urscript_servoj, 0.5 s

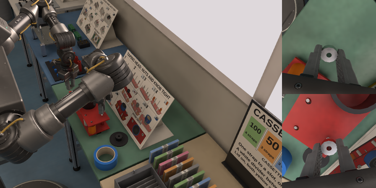R joints 115 1 -114 105 -61 18 -130, 458 -22 121, -1 0 -100, 60 80 -1, 26. L joints 109 40 -124 132 -65 -3 117, 402 278 55, 1 0 -100, 86 51 1, 26. Torso joints 691. Camera 105 -903 1064, 40 63 -66, 87 -49 6
servoj([1.9997, 0.0190, -1.9977, 1.8329, -1.0636, 0.3173, -2.2648]) # right
rq_move(194) # right
servoj([1.9101, 0.7013, -2.1593, 2.2982, -1.1310, -0.0461, 2.0418]) # left
rq_move(194) # left
set_torso([0.691])

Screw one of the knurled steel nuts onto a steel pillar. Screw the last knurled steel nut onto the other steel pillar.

servoj([1.9994, 0.0197, -1.9980, 1.8331, -1.0631, 0.3160, -2.2652]) # right
rq_move(255) # right
servoj([2.0141, 0.4629, -2.0364, 2.1428, -1.1482, 0.1984, 2.1965]) # left
rq_move(255) # left
